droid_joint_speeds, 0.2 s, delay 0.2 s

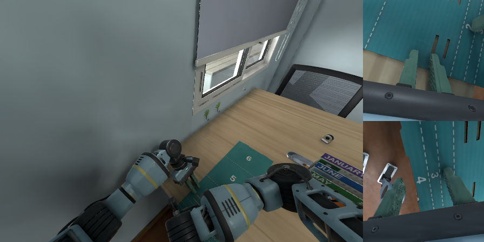R joints 78 15 -105 119 43 -103 65, 285 -56 10, 21 -21 -95, 66 -69 30, 60. L joints 59 -3 -42 66 62 -96 -89, 420 -76 20, -43 -48 -77, -74 68 0, 18. Torso joints 444. Head -3 41. Camera 176 -4 615, 75 -4 -66, -5 -100 0

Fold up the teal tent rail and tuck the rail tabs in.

[0.19, -0.02, -0.06, 0.08, 0.17, 0.04, 0.11, 0.46, 0.26, -0.22, -0.02, -0.56, 0.02, 0.05, -0.27, 0.84, 0.001, 0.00, 0.00]
